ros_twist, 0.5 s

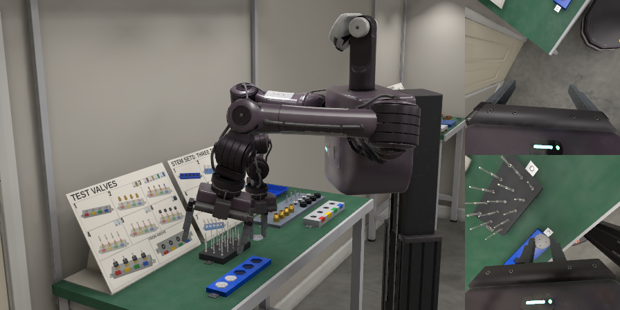R 334 -104 886, 0 0 -100, -98 -17 0, 30. L 500 385 1060, 23 -14 -96, -96 12 -25, 110. Base. Camera 571 1554 1519, -10 -97 -22, -99 10 -2

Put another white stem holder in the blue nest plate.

right_twist: {linear: {x: 0.110, y: 0.187, z: -0.035}, angular: {x: -0.01, y: -0.01, z: 0.26}}
right_gripper: {position: 0.000}
left_twist: {linear: {x: 0.000, y: 0.000, z: 0.000}, angular: {x: 0.00, y: 0.00, z: 0.00}}
left_gripper: {position: 0.110}
cmd_vel: {linear: {x: 0.000, y: 0.000}, angular: {z: 0.000}}
